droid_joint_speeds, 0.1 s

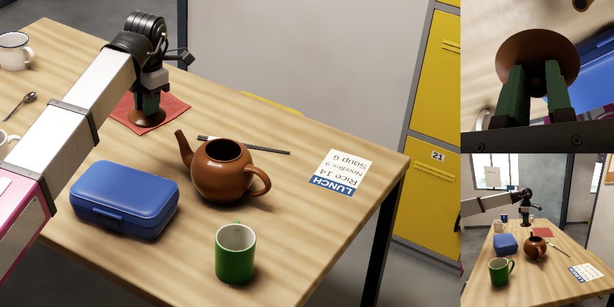R joints -99 103 143 147 1 -103 23, -182 800 175, -1 0 -100, 97 -25 -1, 19. Camera 706 -290 1115, -42 68 -61, 84 55 4

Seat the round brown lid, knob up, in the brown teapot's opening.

[0.24, 0.04, 0.013, 0.013, 0.05, -0.06, -0.38, 0.88]
